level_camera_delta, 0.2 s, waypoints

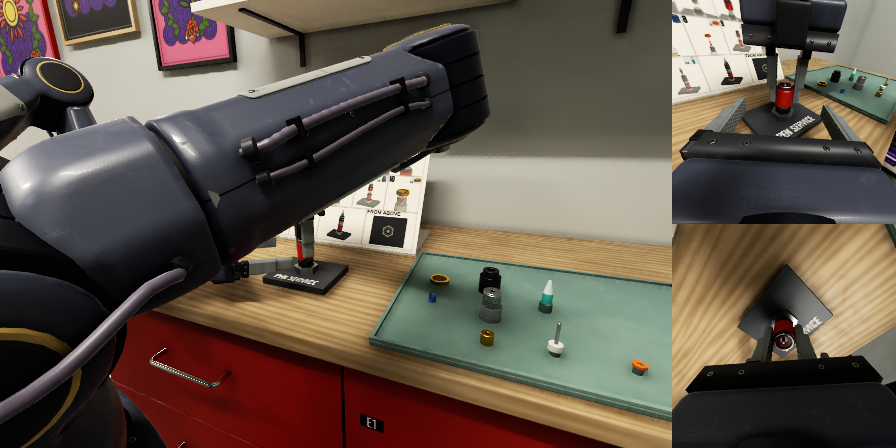R -65 226 604, 0 100 0, 38 0 -92, 29. L -114 224 584, 92 9 39, 39 0 -92, 110. Base. Camera 288, -1 29 96, 100 3 0

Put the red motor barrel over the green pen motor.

R500502500500521501471 L500500500500500500500 B500500500
